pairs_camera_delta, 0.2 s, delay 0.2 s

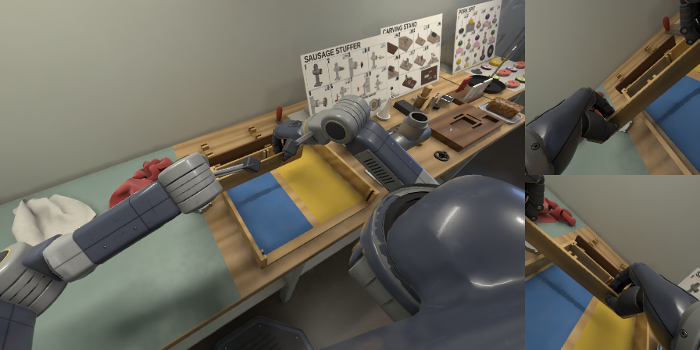R 56 -53 616, -7 57 82, -61 -67 42, 0, tips 16 41 123, 21 57 125, 5 55 124, -12 53 122, -27 54 109. L -137 34 547, -4 56 83, 37 78 -51, 0, tips 15 -41 123, 18 -56 125, 5 -55 125, -13 -53 122, -28 -54 110. Base. Head -30 50. Camera 1437, 0 -64 -77

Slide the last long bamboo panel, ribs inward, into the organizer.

R: position x=+6 y=+17 z=-14 rotation rx=-0.4 ry=+0.1 rz=-0.1 thumb thumb_x=+1 thumb_y=+25 thumb_z=-12 index index_x=-1 index_y=-18 index_z=-8 middle middle_x=+0 middle_y=-8 middle_z=-4 ring ring_x=+1 ring_y=-5 ring_z=-2 little little_x=+0 little_y=+0 little_z=+0 | L: position x=+6 y=+18 z=-16 rotation rx=-0.4 ry=-0.2 rz=-0.2 thumb thumb_x=+3 thumb_y=-26 thumb_z=-13 index index_x=+1 index_y=+17 index_z=-8 middle middle_x=+0 middle_y=+7 middle_z=-3 ring ring_x=+1 ring_y=+5 ring_z=-2 little little_x=+0 little_y=-1 little_z=+0 | base forward=+0 left=+0 turn_left=+0.0
